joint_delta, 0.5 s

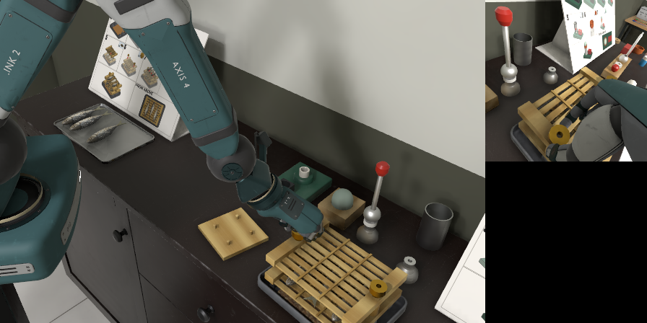R joints 5 28 130 -14 41, 545 -9 962, 14 38 -91, 79 -59 -13, 14, tips 15 26 124, 15 67 125, 6 45 63. Torso joints 708. Base. Camera 343 -625 1597, 12 79 -60, 99 -15 1

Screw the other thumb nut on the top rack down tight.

R482503429630184509t499493500i500506500m500499510 B500500500
